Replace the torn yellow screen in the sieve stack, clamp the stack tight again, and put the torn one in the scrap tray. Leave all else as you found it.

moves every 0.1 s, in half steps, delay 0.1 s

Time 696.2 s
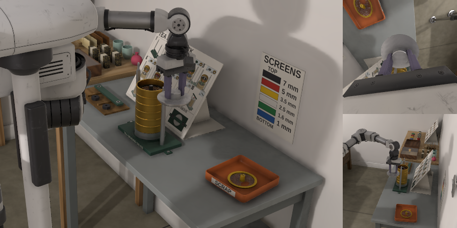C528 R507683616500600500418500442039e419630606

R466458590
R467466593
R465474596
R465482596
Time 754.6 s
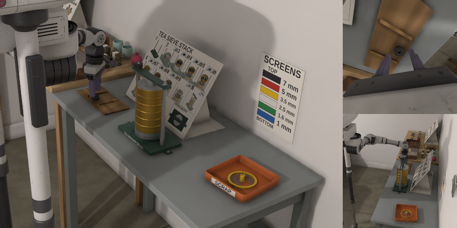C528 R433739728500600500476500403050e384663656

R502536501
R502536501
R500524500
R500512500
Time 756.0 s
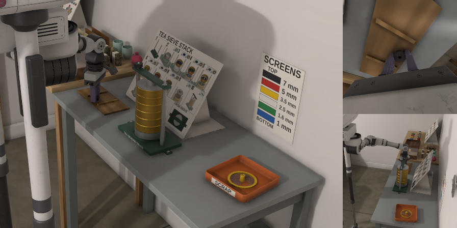C528 R433747728500600500476500403029e385667656

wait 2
R500478500
R500452500500498500500
R501424498500486500500e487470499
R506406494500472500500
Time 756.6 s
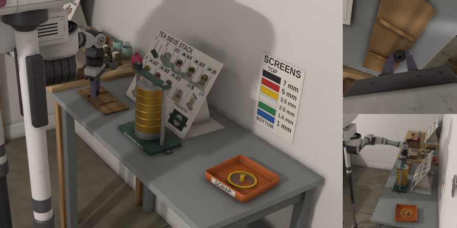C528 R433740728500600500478500402029e384664656

R510396488500458500500
R518394479500450500500
R528398468498446499500
R533404459498442499500
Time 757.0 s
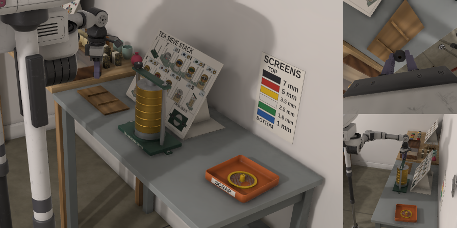C528 R436717724500600501510501401029e381654655

R538412451500438500500
R546416444500436500500
R552424438498432499500
R555432433498430499500
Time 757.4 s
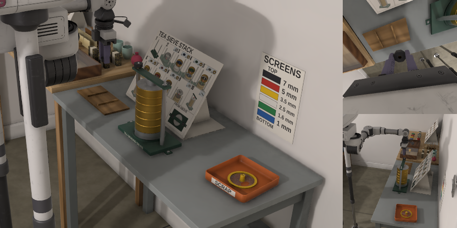C528 R445698713500600501555501416029e379644654

R558440428500430500500
R563446424499430502500
R564452422497430501500
R565458421498430499500
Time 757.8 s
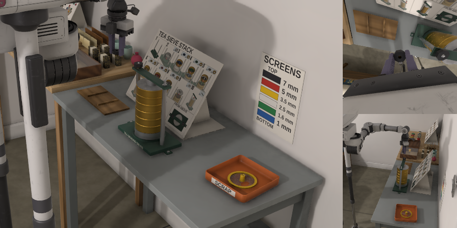C528 R459685697499600500590501456029e381635654

R566464419500430500500e528468508
R568470415500430500500e534468510
R570476417498432499500e540462509
R570480417498434499500
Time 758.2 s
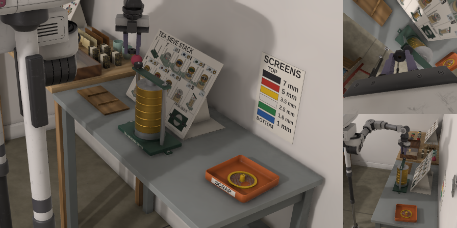C528 R473678679500600501600500507029e387627656

R569486414498436499500
R570492412500438500500e557466511
R569500414500442500500e565494520
R568508415498446499500e570500521
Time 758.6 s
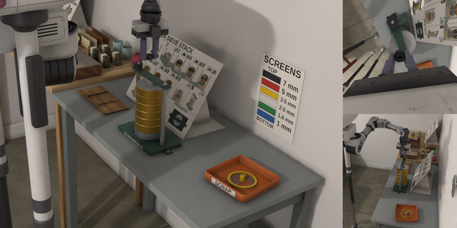C528 R489675660499600501586500551029e398618658

R560520429498454499500e562494514
R544528445500464500500e554492508
R525534468500478500500
R509534489
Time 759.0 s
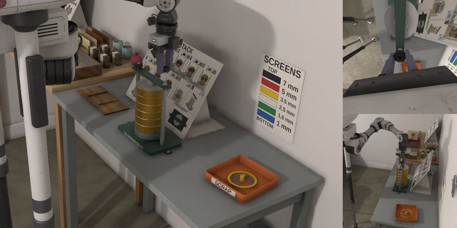C528 R500680646499600500566500575029e412617661

R501522498498498499500
hold
hold
hold
R499502502
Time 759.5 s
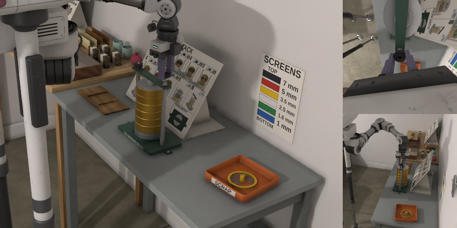C528 R501684646500600500564500577029e414618662

R499508502
R498510499
R501510498501500498500
R500500500500500500500
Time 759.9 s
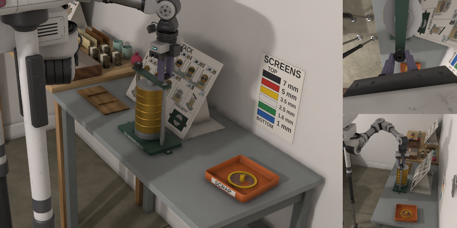C528 R501685646500600500564500577029e414619662

hold
hold
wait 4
R501502498
R501504498
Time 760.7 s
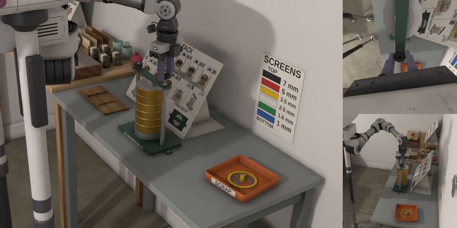C528 R501685646500600500564500577029e414619662

hold
R500504500
hold
R500502500
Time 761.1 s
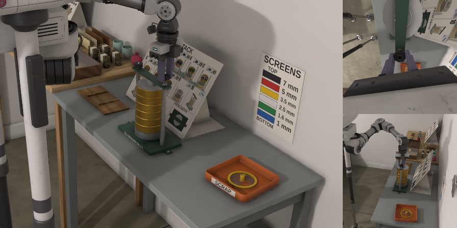C528 R501686646500600500564500577029e414619662

R500504500
R500504500
R499504502
R499504502
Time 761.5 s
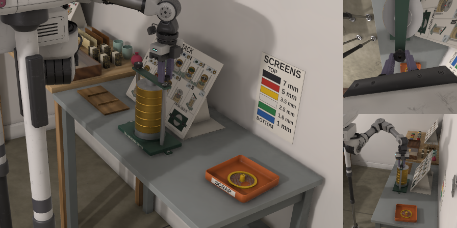C528 R501686646500600500564500577029e414619662

R500506500
R500506500
R500504500
R500504500
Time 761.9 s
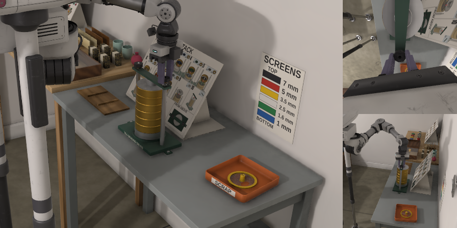C528 R501687646500600500564500577029e414620662

R500504500
R500504500
R497504501
R497504501500500500500
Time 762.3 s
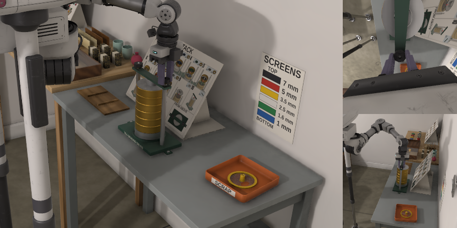C528 R501688646500600500564500577029e414620662

hold
hold
hold
R499506502
R500506500
R500504500
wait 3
R499504502
hold
R502506501
R503504499
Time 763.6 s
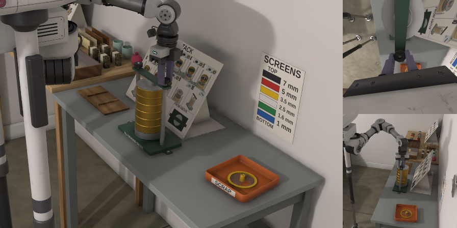C528 R501688646500600500564500577029e414620662

R501504498
R498504499
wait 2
R498506499
R496504500
R496504502
R498506503
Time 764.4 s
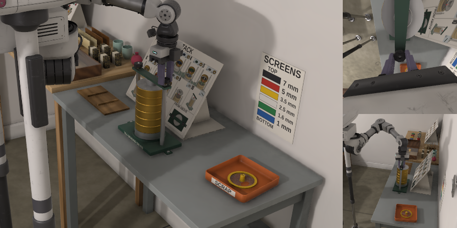C528 R501688646500600500564500577029e414620662

hold
R498504503
R500504504
R501504506
hold
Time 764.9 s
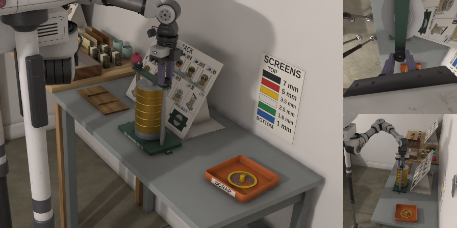C528 R501688646500600500564500576029e414620662

R502506504
R505506503
R505504503
R503504502
R503504499
hold
R501504498
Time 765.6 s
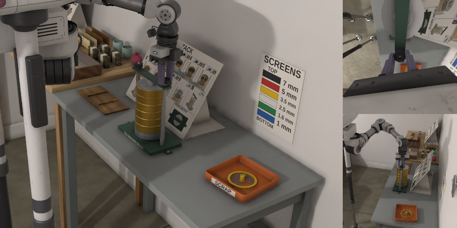C528 R501688646500600500564500577029e414620662

R499504497
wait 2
R499504497
R498504496
hold
R496506495
R493504496
R492504495
R500500500
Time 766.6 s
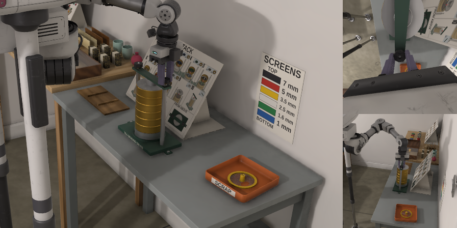C528 R501688646500600500564500577029e414620662

hold
hold
hold
hold
R500500500500546500500
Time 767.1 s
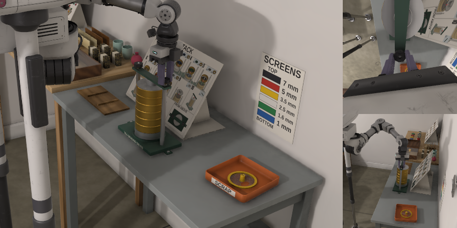C528 R501688646500600500564500577029e414620662

R498500499500594500500
R498500499500612500500
R498500499500612500500
R500500500500612500500e501536510
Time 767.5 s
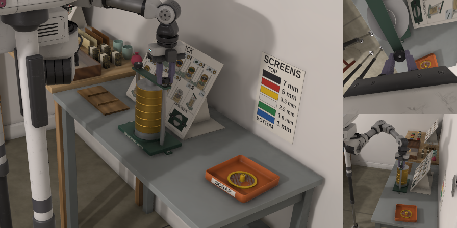C528 R501688646500600500595500531029e414624664

R500500500500614500500
R500500500500614500500
R500500500500612500500
R500500500500612500500
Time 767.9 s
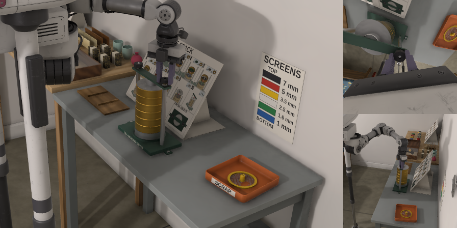C528 R501688646500600500586500448029e414631665

R500500500500612500500
R500500500500612500500e501530506
R500500500500612500500
R500500500500614500500
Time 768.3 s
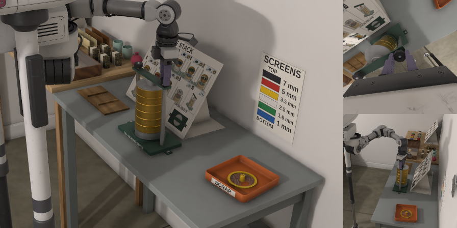C528 R501688646500600500518500402029e415636666

R500500500498614499500
R500500500498612499500
R500500500500612500500
R500500500500614500500
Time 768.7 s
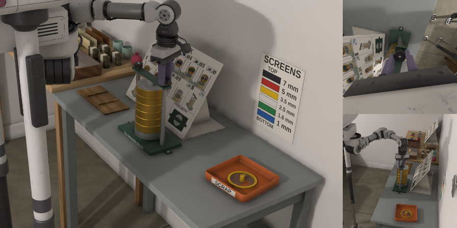C528 R501688646500600500438500422029e415641667

R500500500498614499500e498500499
R500500500500612500500e498490499
R500500500500612500500
R500500500500612500500
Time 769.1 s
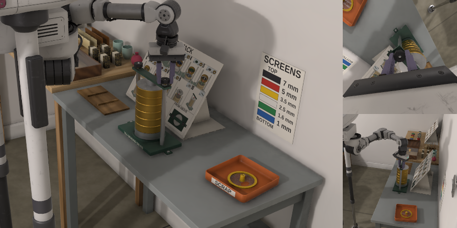C528 R501688646500600501400500495029e415642667

R499500497500612500500
R499500497500614500500e501488498
R498500499500614500500e499480497
R498500499500612500500
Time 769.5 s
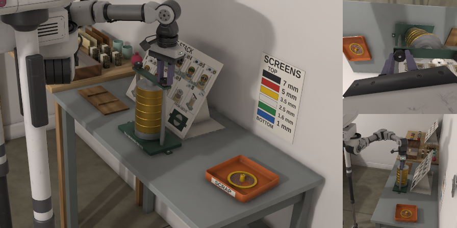C528 R501688646500600500431500572029e415643667

R498500499500606500515
R498500499500566500510
R498500499500524500500
hold
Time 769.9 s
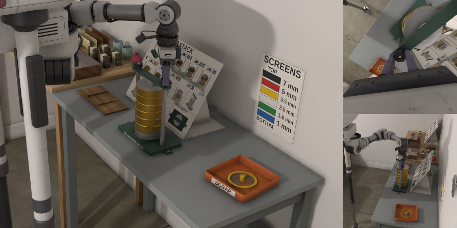C528 R501688646500600500494500600034e416643667

hold
hold
hold
hold
R502500501500452500500
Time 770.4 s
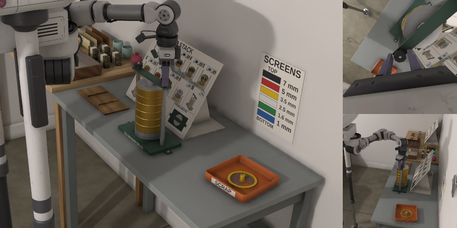C528 R501688646500600500496500600039e415644667

R502500501500406500500
R500498500499390502500
R500498500499388502500
R500500500500388500500
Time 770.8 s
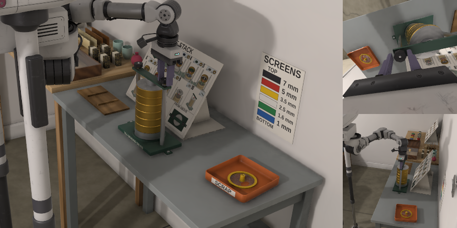C528 R501688646500600500435500576039e415641667

R500500500500388500500
R500500500500388500500
R501500503500388500500
R500500500500388500500
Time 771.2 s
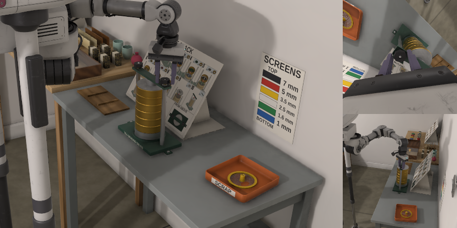C528 R501688646500600500400500502039e415635666

R500500500500388500500
R500500500500388500500
R500500500500388500500
R500498500500390500500
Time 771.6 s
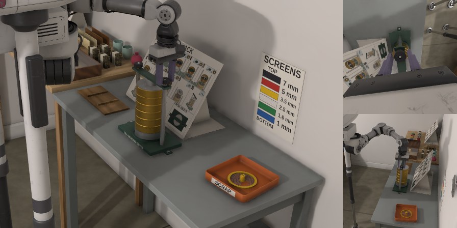C528 R501688646500600500432500426039e414630665

R500498500500390500500
R500500500500388500500
R500500500500388500500
R500500500500388500500e500484496
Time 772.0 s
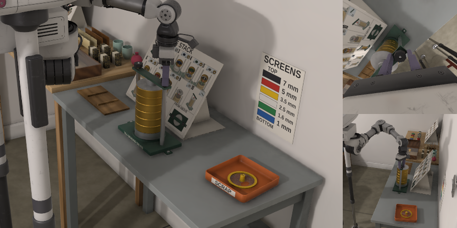C528 R501688646500600500510500401039e414623663

R500500500500388500500e499504502
R500500500500388500500
R500500500500388500500e501498498
R500500500500388500500e499506502
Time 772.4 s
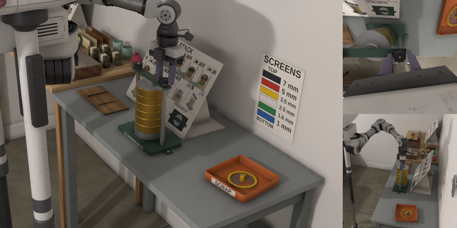C528 R501688646500600500581500442039e414620662

R500500500500390500500
R500500500502390501500e501506503
R500500500502388501500
R500500500500388500500
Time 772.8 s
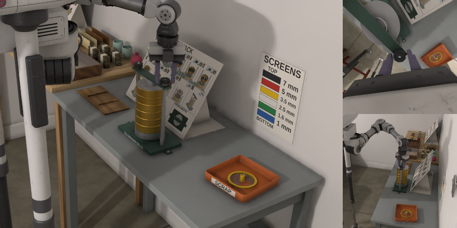C528 R501688646500600500598500522039e414620663

R500500500500396500480e501472491
R500500500500436500500
R500500500500478500500
R500500500500498500500
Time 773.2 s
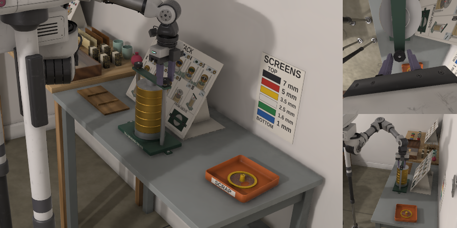C528 R501688646500600500568500573039e415616661

R500500500500510500500
R502500501500550500500
R502500501500590500500
R502500501500608500500
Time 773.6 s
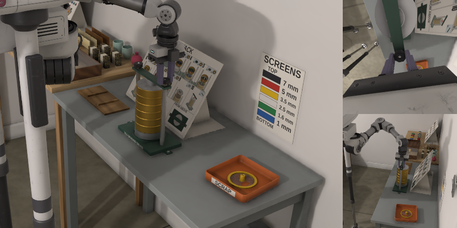C528 R501688646500600500584500554029e415618662

R502500501500612500500
R502500501498612499500e498538511
R502500501500612500500
R502500501500614500500
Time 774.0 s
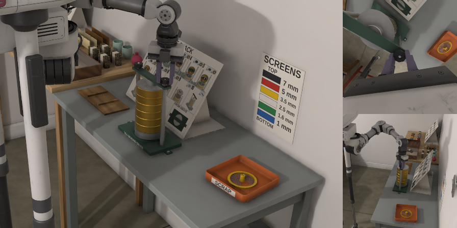C528 R501688646500600500597500474029e414625664

R502500501498614499500
R502500501500612500500e502534508
R502500501500612500500
R502500501498612499500
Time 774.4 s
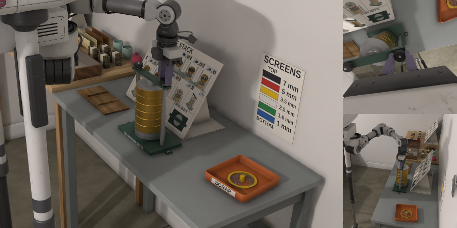C528 R501688646500600501545501411029e414631665

R502498501500612500500
R502498501500612500500
R502498501499612502500
R502498501500612500500e505526503
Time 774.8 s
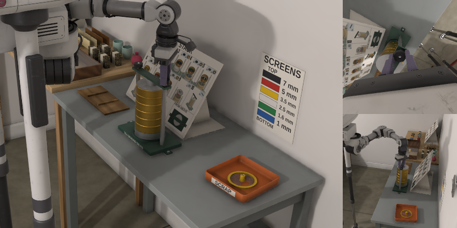C528 R501688646500600501463501407029e415636666

R502498501500612500500
R502498501499612502500
R502498501499612502500
R502498501500612500500
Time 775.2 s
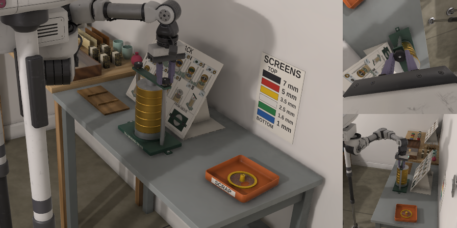C528 R501688646500600500406500466029e415641667

R502498501500612500500e503492499
R502498501500612500500e498484499
R502498501500612500500
R502498501500612500500
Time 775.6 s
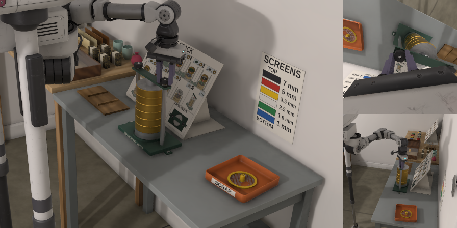C528 R501688646500600500412500548029e415642667

R502498501500612500500
R502498501500612500500
R502498501500604500514
R502498501500564500510
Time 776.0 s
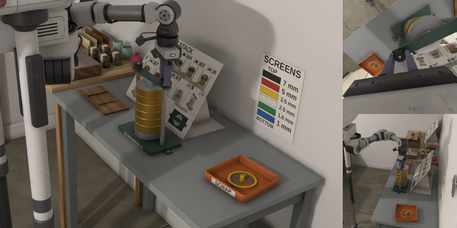C528 R501688646500600500477500597029e416645667

R502498501500522500500
hold
hold
hold
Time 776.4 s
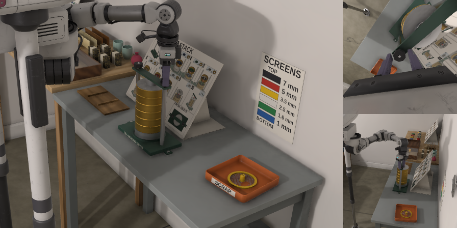C528 R501688646500600500496500600039e416646667

hold
hold
R498500499500454500500
R498500499500406500500
R500500500500390500500
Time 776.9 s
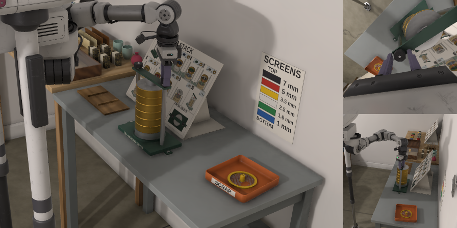C528 R501688646500600500472500596039e416645667

R500502500500390500500
R500502500500388500500
R498500499500388500500
R498500499500388500500
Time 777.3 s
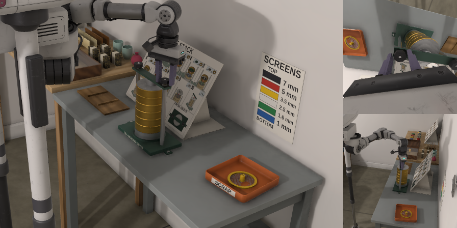C528 R501689646500600501410500543039e416641667

R500500500500388500500
R500500500500388500500e497484498
R500500500500388500500
R500500500500388500500
